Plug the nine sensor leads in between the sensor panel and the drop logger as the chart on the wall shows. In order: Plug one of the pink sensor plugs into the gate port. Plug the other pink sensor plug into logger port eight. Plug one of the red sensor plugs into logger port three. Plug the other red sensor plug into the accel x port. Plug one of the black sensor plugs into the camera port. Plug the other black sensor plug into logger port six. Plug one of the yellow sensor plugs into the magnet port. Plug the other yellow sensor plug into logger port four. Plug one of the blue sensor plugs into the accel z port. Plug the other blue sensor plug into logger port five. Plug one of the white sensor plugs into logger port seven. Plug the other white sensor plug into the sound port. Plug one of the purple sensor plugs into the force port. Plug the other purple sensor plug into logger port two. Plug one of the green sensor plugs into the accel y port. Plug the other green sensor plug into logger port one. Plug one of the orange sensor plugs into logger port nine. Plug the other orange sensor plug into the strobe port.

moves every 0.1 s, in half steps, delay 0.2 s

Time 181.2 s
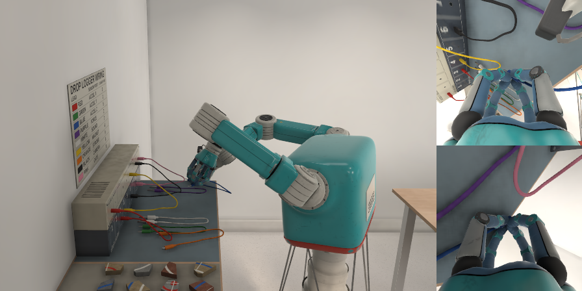C516 R473655650432564536493445584001t500489619i505500616m500504616r488500621e553606687 L478638600451585479526537589005t500512620i505500617m500494617r487500621e493567544

R512464498
R524456498t500520486i478500481m500479482r532500472
R544456499t500515490i484500488m500485488r526500480
R560456499t500509495i491500495m500492495r519500488
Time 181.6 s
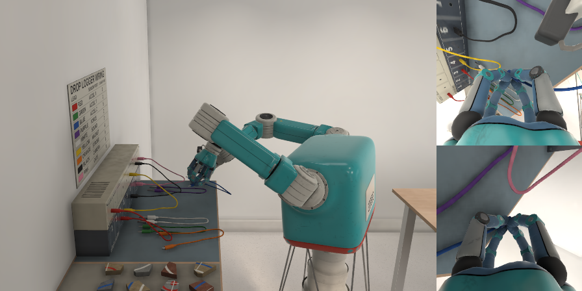C516 R474651650433564536493446584001t500489619i505500616m500504616r487500621e553604687 L478638600451585479526537589006t500512620i505500617m500494617r487500621e493567544

R568452500t500508496i493500496m500494496r517500489
R568452500t500512493i488500492m500489492r522500485
R560456499500500500500t500516490i483500487m500484488r526500480
R547466500t500519487i479500483m500480484r530500476
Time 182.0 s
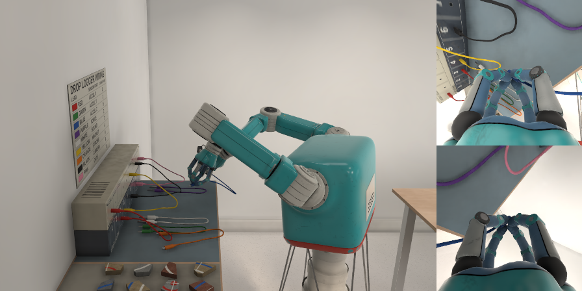C516 R488640650432564536493446584003t500488620i506500617m500505617r487500621e559596694 L478638600451585479526537589006t500512620i505500617m500494617r487500621e493567544

R526480499t500518488i480500484m500481485r529500477
Rt500512493i487500491m500489492r523500485
Rt500508495i492500495m500493496r518500489
hold
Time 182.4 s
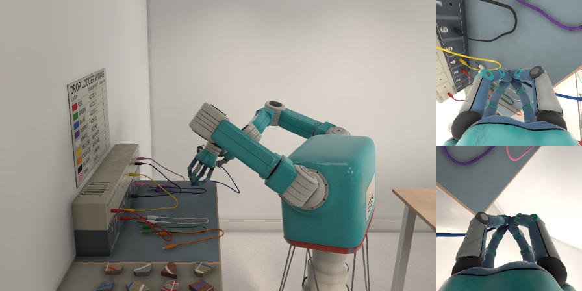C516 R496635650432564536493446584001t500489619i506500617m500504616r487500621e562593696 L478638600451585479526537589006t500512620i505500617m500494617r487500621e493567544

Rm500493495
R502496499 B500500501
B501500507
B501500519
